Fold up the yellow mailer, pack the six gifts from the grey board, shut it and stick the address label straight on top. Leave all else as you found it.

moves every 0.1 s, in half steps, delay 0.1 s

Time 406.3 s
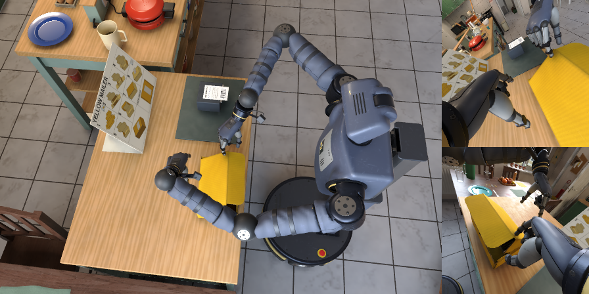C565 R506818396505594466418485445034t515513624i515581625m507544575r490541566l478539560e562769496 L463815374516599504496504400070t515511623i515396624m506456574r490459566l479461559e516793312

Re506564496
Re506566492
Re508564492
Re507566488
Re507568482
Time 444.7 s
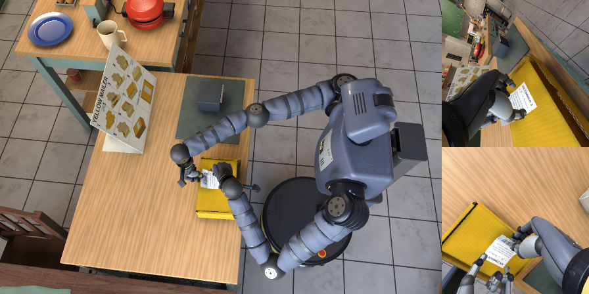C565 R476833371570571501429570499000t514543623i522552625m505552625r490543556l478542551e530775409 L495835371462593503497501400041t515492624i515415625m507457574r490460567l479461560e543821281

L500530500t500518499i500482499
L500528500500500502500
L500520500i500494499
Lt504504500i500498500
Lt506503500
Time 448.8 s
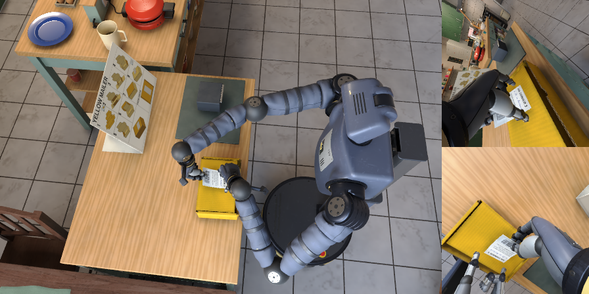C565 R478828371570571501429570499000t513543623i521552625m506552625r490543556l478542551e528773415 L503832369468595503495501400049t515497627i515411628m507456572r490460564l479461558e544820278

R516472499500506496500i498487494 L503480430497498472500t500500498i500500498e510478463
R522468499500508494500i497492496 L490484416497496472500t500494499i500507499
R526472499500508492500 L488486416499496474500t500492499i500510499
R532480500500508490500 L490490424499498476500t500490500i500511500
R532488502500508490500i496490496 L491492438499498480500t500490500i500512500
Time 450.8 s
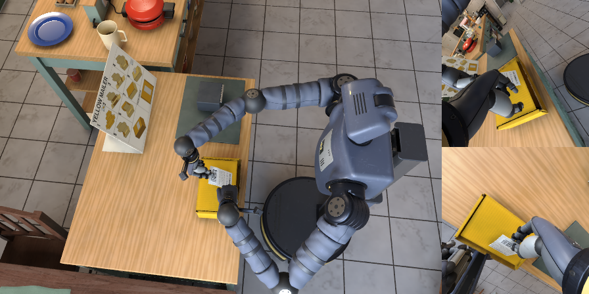C565 R484827371577563490437578503000t513543623i522553625m505552625r490543556l478542551e528775423 L505827348495600500497500400014t515474624i515433626m506457574r490460566l479461560e546813268

R490522502 L501512574501504520500i500499500
R492520498 L501512574501504522500i500498500
R494522498 L499512566503502520500
R496522500 L499510558503502516500
R498514500 L500506538500502510500
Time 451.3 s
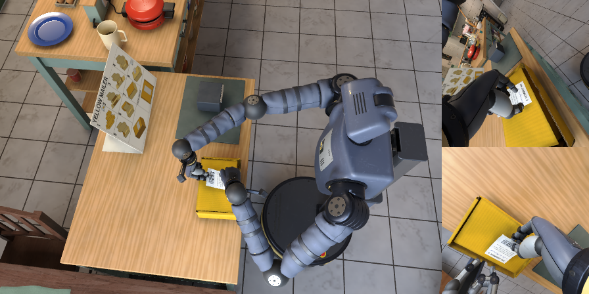C565 R482833371577563490437578503000t513543623i522553625m505552625r490543556l478542551e528778418 L505830366477597502495500400017t515475624i515431626m506457574r490460566l479461560e542818279

Ri498485493 L501502516
R500500500
L500500498
hold
hold
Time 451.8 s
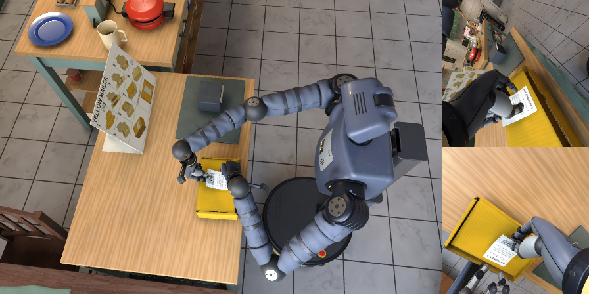C565 R482834371577563490437577503000t513543623i522552625m505552625r490543556l478542551e528778418 L505830370474597502494500400017t515475624i515431626m506457574r490460566l479461560e541818281

hold
hold
hold
L498518500
L496534500
L498536500
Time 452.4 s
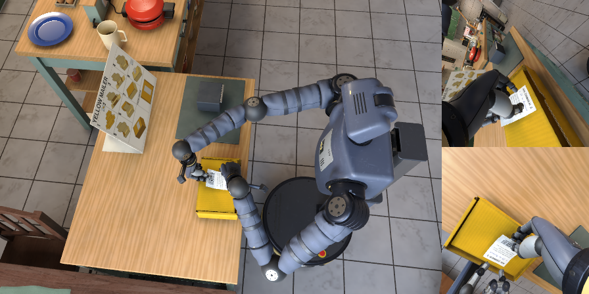C565 R482834371577563490437577503000t513543623i522552625m505552625r490543556l478542551e528778418 L504834370475597502494500400017t515475624i515431626m506457574r490460566l479461560e542820280

L500530500
L500528500
L502524500
L502518500500500500500
Lt501500500
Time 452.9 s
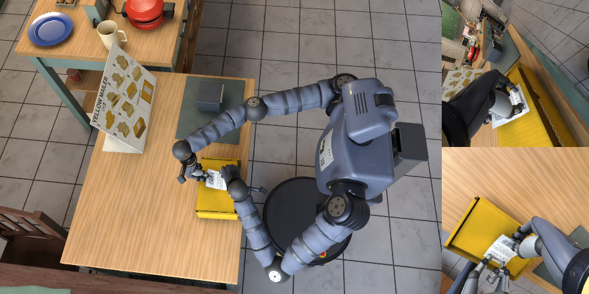C565 R482834371577563490437577503000t513543623i522552625m505552625r490543556l478542551e528778418 L504839370474596502494501400017t514476624i515431625m506457574r490460566l479461560e545821280

Lt502500500
hold
Rt503525488 Lt503500501
Li501498500
L500514498
L498504498
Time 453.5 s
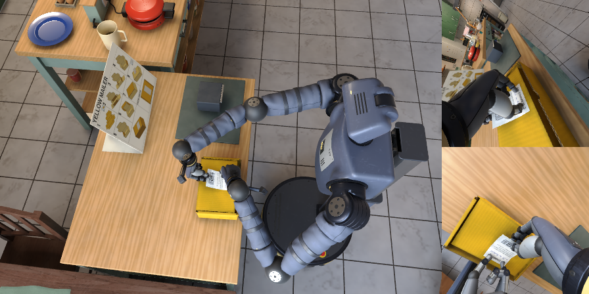C565 R482834371577563490437577503000t513543623i522552625m505552625r490543556l478542551e528778418 L504838370473596502494501400017t514475624i515431625m506457574r490460566l479461560e545821280

L494492498
R500500502 L482486501t504501500
L474488503t501500500i499500500
L478502503t499500500i499501500
L484514503t498500500
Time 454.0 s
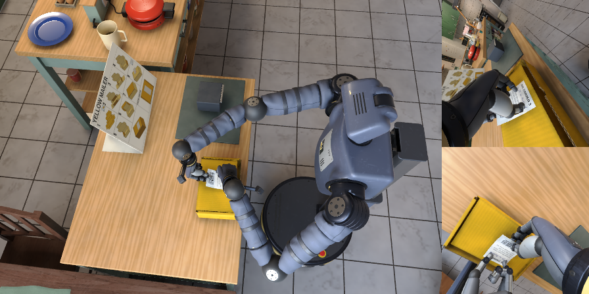C565 R482834372577563490437577503000t513543623i522552625m505552625r490543556l478542551e528778418 L500837370475597502494500400018t517476625i515430625m506457574r490460566l479461560e542820281

L492518502
L496518500
L496520500
hold
hold
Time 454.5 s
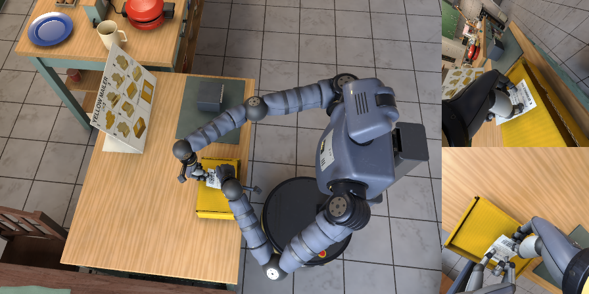C565 R482833372577563490436577503000t513543623i522552625m505552625r490543556l478542551e528778418 L499838370474596502494500400018t515476624i515431625m506457574r490460566l479461560e542820282

R500502498t503520492i499489495m500489494
R504500500t501507498i500496499m500496498
R506498498t500499500i499501500m500501500
R506496498t499501500i499500500m498500500
Rt500500499i499501500m499501500 Lt500499500
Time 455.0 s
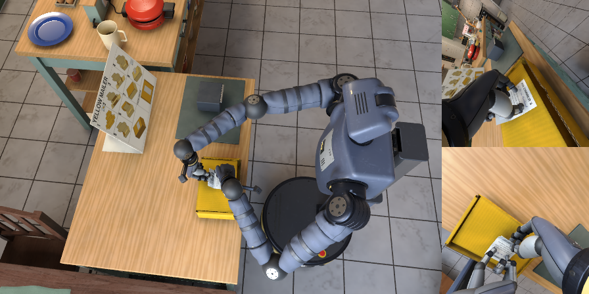C565 R484833372577563490437577503000t513540624i522554625m506553625r490543556l478542551e528778421 L499838370474596502494500400018t515476624i515431625m506457574r490460566l479461560e542820282

Rt500499499i500502500m499503500
Rt501494499i500509500m500509500r500499502l500499501
Rt501489500i501513500m501512500r500500504l500499504
Rt501491500i501511499m501512500r500499503l500499503
Rt501496501i501503500m501508501r500499506l501499505
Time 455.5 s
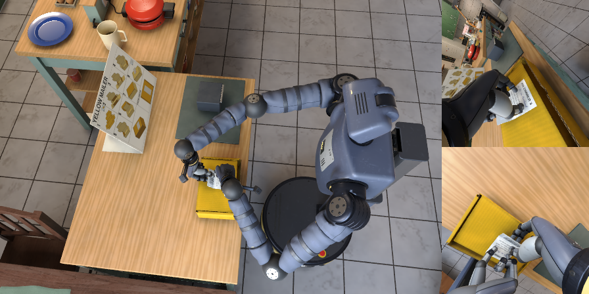C565 R484832372577563490437577503017t514532624i523564625m506563625r490542559l478541553e528778421 L499838370474596502494500400018t515476624i515431625m506457574r490460566l479461560e542820282

R496502498i501498500l500500503 Lt500498500i500499501
Rm501502501r500499505l500500503
Ri500498500m500498500r500500502
R494502500500500502500m500496500r500500502e500492508
R486504501501502512500r500500501l501500501
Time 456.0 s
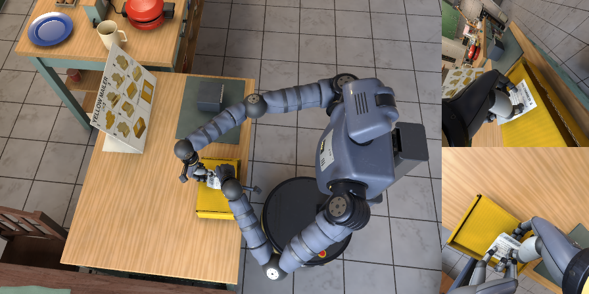C565 R484832371577563490437577503021t514530625i523563625m506567625r490541565l478540558e528778421 L499838371474596502494501400018t515476624i515431626m506457574r490460566l479461560e542820282

R478508503501502522500
R472506503501502526500m500499500
R470504503503500528500l500499501 Lt500498500
R472498501503500526500
R474490501501502524500 Li500498500
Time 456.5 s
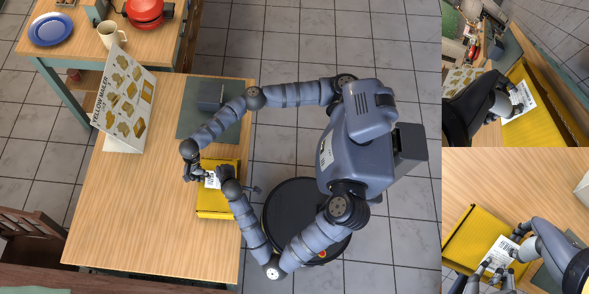C565 R477833372560580491420560505019t514530625i523563625m506564625r490540566l478539559e527775429 L499838370474596503494501400017t515476624i515431626m506457574r490460566l479461560e542821282

R476482503501502520500
R482480503501500518500 Lt500497501
R488488503
hold
hold
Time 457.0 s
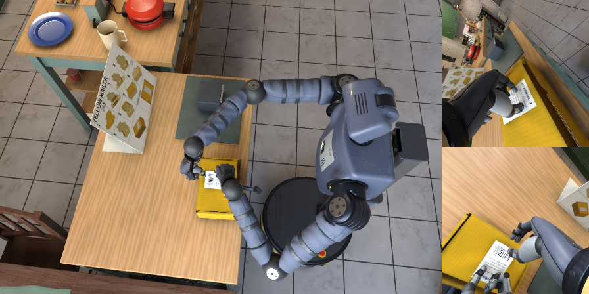C565 R474830372549587492413550505019t514530625i523563625m506564625r490540566l478539559e527773433 L499838370474596502494500400017t514475625i515430626m506457574r490460566l479461560e542820282

Lt501499500
hold
Lt501499499
R494504500 Li499500499
R492506500 Li499500500
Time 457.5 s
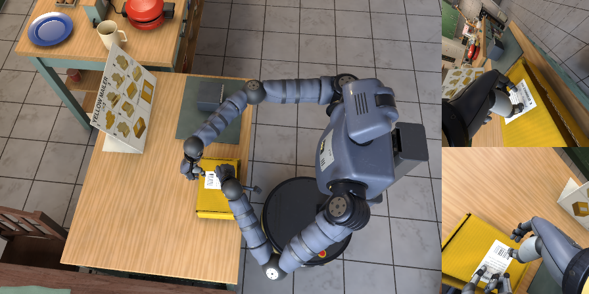C565 R474830372549587492413550505019t514530625i523563625m506564625r490540566l478539559e527773433 L499838370474596502494500400017t515476625i515430625m506457574r490460566l479461560e542820282

hold
Lt501497500i500501500
Lt501493499i501506499m500500498r500499498l500500498
Lt501490498i501508498m500500497r500500497l500500497
R496496510 L494512498t501491499m500500497r500500497
R498482534 L492498500t501493499i501503500m500500497r500500497l501500497
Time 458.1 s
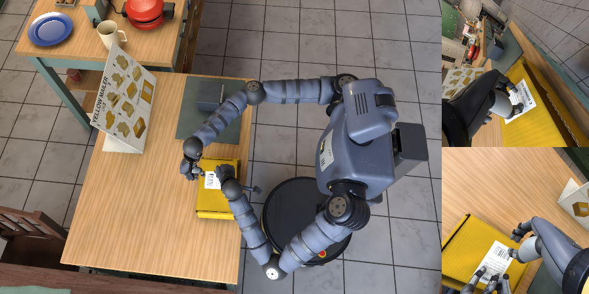C565 R473830372549587492413550505019t514530625i523563625m506564625r490540566l478539559e527773433 L499838370474597501494500400013t514474624i516436624m506457572r490460564l479461558e542820282

R505468560500498502500t501499500i500502500m500501500e505476564 L484486503t500503501i499494502m500500502r500500502l500500502
R518458575498494506500e512470590 L470484507m500500502r500500502l500500502
R534458575496484510500t500497500i500503500m500503500 L464492506t500506501m500500502l500500503
R545474556497474514500t500497500 L468504504m500500502r500500502
R548492538495470518500t500495500i500504500m500504500 L478516499
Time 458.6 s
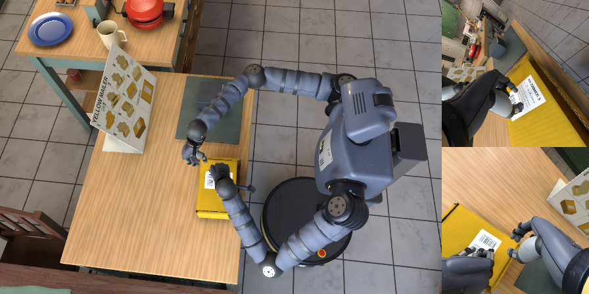C565 R478821389545589494410545498024t515528625i523566625m506566625r490540566l478539559e532768456 L492836371475597502494500400016t515475624i515431626m506457572r490460565l479461559e539818285

R547500528495468518500t500497500 L486522499
R549502528495466518500t500496500i500504500m500504500 L494522500m500499501
R549504528495466518500
R545506528495468518500t500496500i500504500m500504500 L496516500i500499500
R541506526495468518500 L492502498
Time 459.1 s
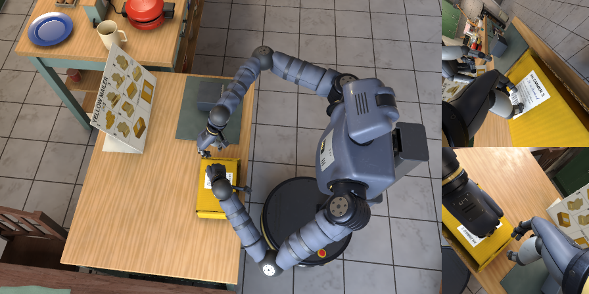C565 R491821397528596501409527468034t515523625i523571625m506572625r490540566l478539559e541770475 L490838371474596502494501400017t515476624i515431625m506456574r490460566l479461560e539819285

R543506524493466518500t500495500i500504500m500504500e545504558 L484492499
R545504520495466518500 L470488501
R549502516497466518500t500496500i500504500m500504500 L464492504
R547504510497466518500 L470504501
R542508504497466518500t500496500i500504500m500504500 L480516501
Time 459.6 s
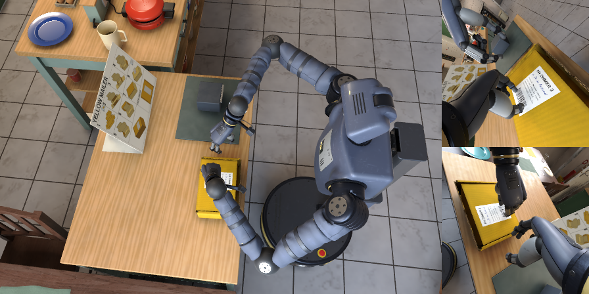C565 R502822402509600503420509440045t515517625i524577625m507577626r490540566l478539559e553772489 L483837371475597502494500400018t515476624i515430625m506456574r490460566l479461560e535817288

R540510496499466516500m500502500 L488524501
R537510488503466516500t500496500i500503500m500503500 L496524500
R533514480503466516500i500502500 L496526498t499499500
R527516475505466516500t500497500i500503500m500503500 Li500501500
R522516467507466516500
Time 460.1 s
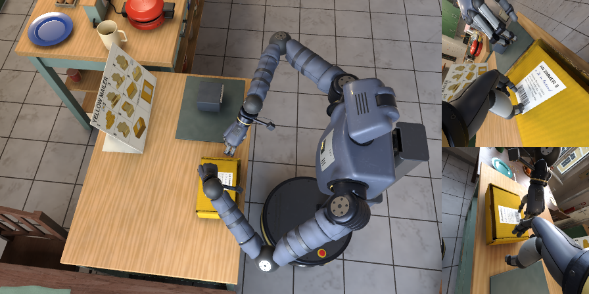C565 R513825399491600504443499418054t515512625i524581625m507581626r490540566l478539559e557775493 L482838371473596502494501400018t515476624i515430625m506456574r490460566l479461560e535817288

R524516461507464516500t501497500i500503500m500503500
R524516457507464514500
R522516453509466514500t500497500i500503500m500503500 Lt499498501
R522516453509466516500e469498469
R522518453509466516500t500497500i500503500m500503500
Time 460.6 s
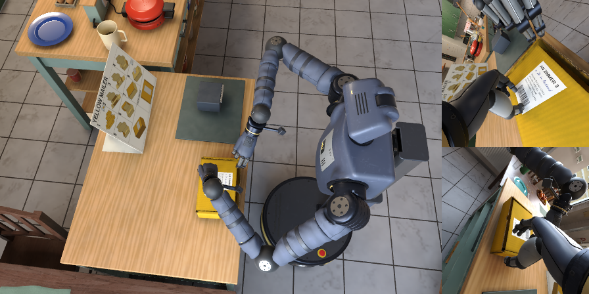C565 R519828390477597506469498405061t515509625i524585625m507585626r490540566l478539559e552777488 L482838372474596502494501400019t515477624i515431625m506456574r490460566l479461560e535817288

R522518455507466516500 Lt499498500
R522524455507468516500t500497500i500503500m500503500
R512536455507472518500 Li501501500
R500548460507480518500
R487558471505490516500
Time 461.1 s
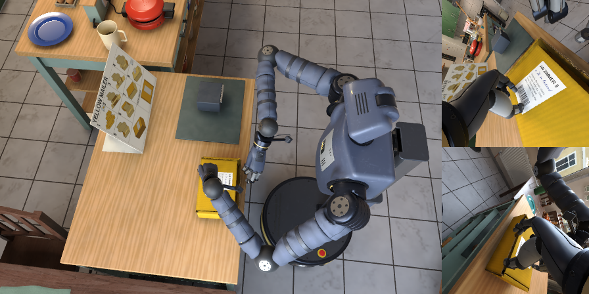C565 R525834377460591504499503400069t515505625i524589625m507589626r490540566l478539559e544779478 L482838371473596502494500400018t515476625i515431625m506456574r490460566l479461560e535817288

R475554481501496512500
R469540489500500508500
R470524495500500506500
R480512499
hold
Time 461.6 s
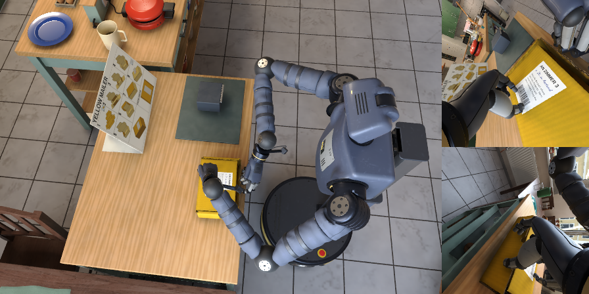C565 R519845372450586504503506400070t515505625i524589625m507589625r490540566l478539559e542788472 L482838371473596502494500400018t515476624i515430626m506456574r490460566l479461560e535817288

hold
hold
Li500501499
R494502500
Lt499498500
Rt499499499 Lt499498500i499500500
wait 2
R490502500 L496520500i500499501
R486500503t498500500 L498516500
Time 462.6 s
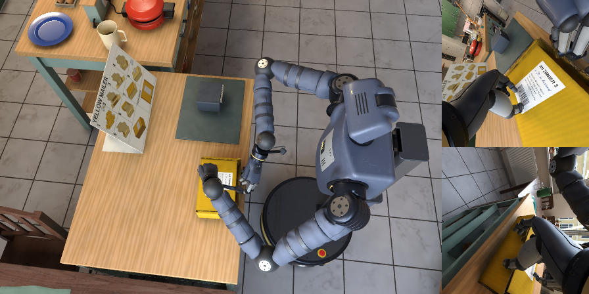C565 R519845372450586504503506400071t516504624i524589625m507589625r490540566l478539559e542788472 L482838371474596501494500400017t514475624i515432625m506456574r490460566l479461560e535817288

L506514500502502496500t500499500
R490502502 L514516499502500494500
Rt495500500 L522516499500500492500i500498501
L528514499498502490500t503499501
Rt494499501 L528514497498502490500
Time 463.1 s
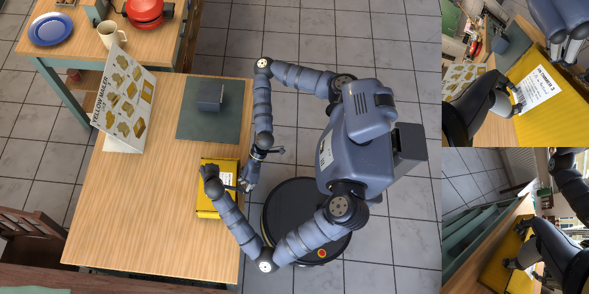C565 R518845372450587504503506400070t518505624i524589625m507589625r490540566l478539559e542788472 L485838371476597502494501400016t513474624i514431626m506456574r490460566l479461560e536817288

L526516497498500492500t503500500i501499500
Rt494499500 L518516497498500494500t504501500
Rt493499499 Lt505501500i501501500
Lt505502500i501501500
Lt506502500
Rt493499499 L504516498498500496500
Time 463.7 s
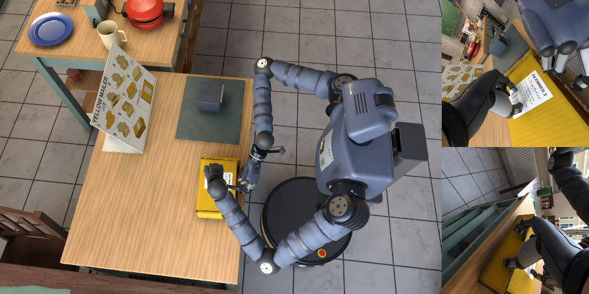C565 R518845372450587504503506400070t516505625i524589625m507589625r490540566l478539559e542788472 L489838371480598502494501400017t514475624i515430626m506456574r490460566l479461560e537818286

L514516497498500492500t505502501i501501500
L526516495497500488500t505502501
Rt493499499 L532516494497500484500i501501500
L534516494497500484500t506502501
Rt492499500 L534516494497500484500
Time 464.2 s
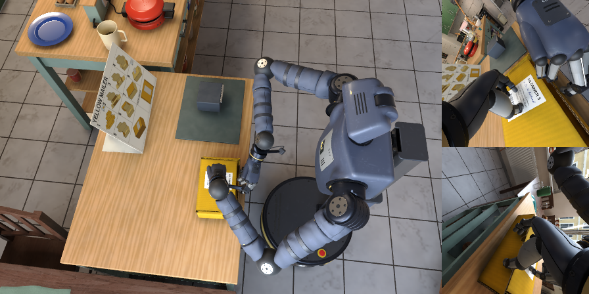C565 R518845372450587504503506400070t516504624i524589625m507589625r490540566l478539559e542788472 L494838371487599502494501400017t514475624i515431625m506456574r490460566l479461560e537818286

Rt492499500 L534516494497500486500
L534516494497500488500
L534514496499500488500e516514495
L536514496500500490500e516516495
Rt493499499 L532512496500500490500
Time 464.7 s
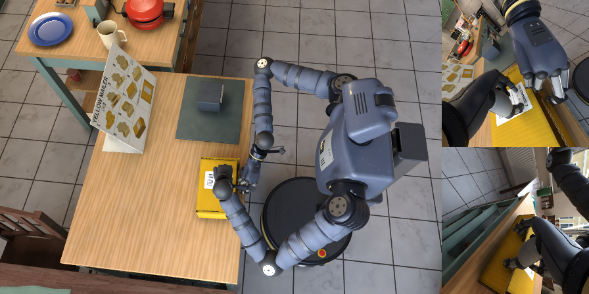C565 R518845372450587504503506400070t515504625i524589625m507589625r490540566l478539559e542788472 L503838370497600501494500400018t515476625i516431625m506456574r490460566l479461560e540820285

L520496499
L502478500500500496500t504506500i499496500
L468466502500502492500t499506500i499494500
Rt499500500 L436468501499502486500t496502500i499496500
Rt501500500 L418476502499502482500t496507500i500491500
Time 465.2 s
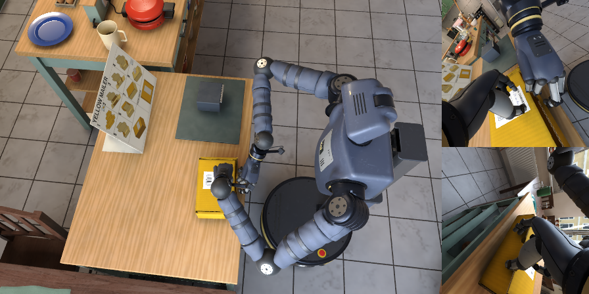C565 R517845372450586504503506400071t509503624i524589625m507589625r490540566l478539559e542788473 L499833370505600500493500400026t518481625i515426625m506456574r490460566l479461560e535817288

Rt502500500 L410484500499502480500t497502500i500497500
Rt503500500 L412494502499502484500t499510500i500490500
Rt504501500 L414504504500500490500t499502500i500498500
L418510504t500509500i500492500
L424514506498500500500t500503500i500497500
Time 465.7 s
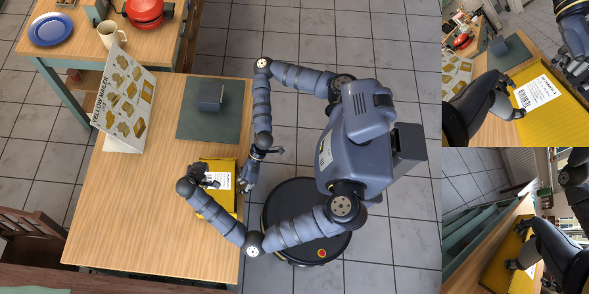C565 R517845372450586504503506400070t514504624i524589625m507589625r490540566l478539559e542788473 L476832370518598500492501400038t515489625i515417626m506456574r490460566l479461560e523806303

L440526505t500506500i500494500
L458538502
L482548499
L500546498
L516532497
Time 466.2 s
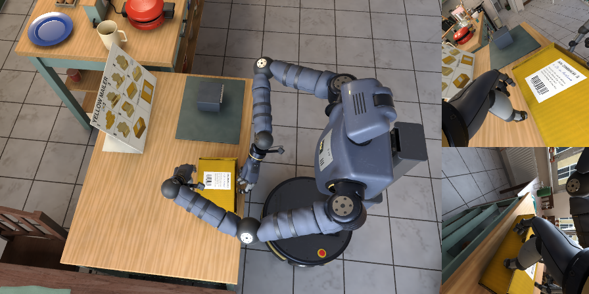C565 R517845372450586504503506400070t514505624i524589625m507589625r490540566l478539559e542788473 L467841371518598499492500400047t515495625i515411626m506456574r490460566l479461560e520803310

L522512497
L526502497
L526500497
R498500500500500500500 L520502497t501498500i502505500m500500499r500500499
Rm499500500 Lt501491500i502512500m500500497r500500497l500500498
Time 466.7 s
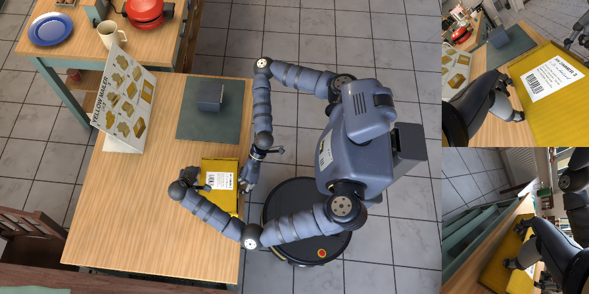C565 R518845372450587503503506400070t517505624i524589625m507589625r490540566l478539559e542788473 L472843370517599499493500400047t514495625i513411625m506456574r490460566l479461560e524809305

Lt502483499i503519499l501500497
Lt502487499i502514500m500500497r500500497
R498498500t497499501 L502500500t502498500i502502501m500500497r500500497l501499497
R512492501m498499500 L488494501t501506501i501496501m500500497r500500497
R528482503 L472482501t501508500i501494500m500500497r500500497l500500498
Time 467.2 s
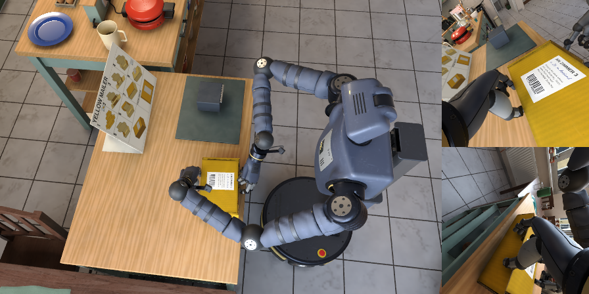C565 R519844372450587504503506400071t515504625i524589625m506590625r490540566l478539559e542788473 L471843370518598499492500400032t515485625i515421626m506456569r490460561l479460555e523808306

R528456509t499500500 L472452503t500503500i500498500m500500505r500500503l500500502
R517430519500502500500t501498500i500499500m501500500e501450520 L484424503t500503499i500497499l500501503
R504422534498508496500t501503500i500497500m501497500r500500499l501500499e512440535 L499418478500492502500t500507500i500493500m500500505
R494430548496516490500t501500499i500501500m501501500r500499500l501500500e526446549 L510430449498482504500t500504500i500496500r500500502l500500502
R479450557493524486500m500502500r500499500e537464552 L522454423498474506500t500506500i500494500r500500502l500500502
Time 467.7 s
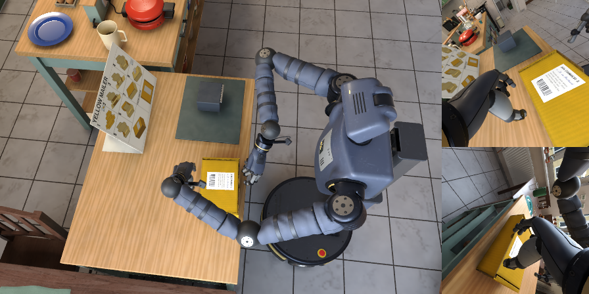C565 R522828379453588505497504400068t515505625i524588625m506588625r490540566l479539559e545777480 L468826366516599499498500400044t515493625i515413626m506456574r490460564l479461558e521801303

R467470562491530484500t500497500i500503500m500503500r500500501l500500501e543478554 L532472406498468506500t500505500
R463478566491532482500t500498500r500501500e544482550 L535480396498466506500t500504500r500499501
R463480566491532482500t500498500i500502500m500502500e542482542 L535478396498466506500t500503500i500498500
R465480566491532484500i500501500m500501500e542486538 L535478398498466506500t500501500
R465480568489532484500i500501500m500501500e544486536 L537480400496466506500t500501500i500498500
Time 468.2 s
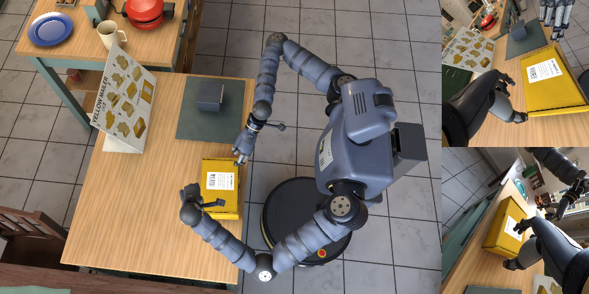C565 R514822395467594508472498404074t515502624i524591625m506591625r490540566l479539560e555773491 L476820342509600502526499403051t515498625i515409625m506456574r490460566l479461559e532805280

R465482568489532482500i500501500m500501500 L535480400496466506500
R463482568491534482500t500499500i500502500m500502500 L535482398496466506500t500502500i500498500
R461480566491534482500 L533480398498466506500
R463478564491532482500t500498500 L535482400498468506500
R465478566491532482500 L530484416498474504500
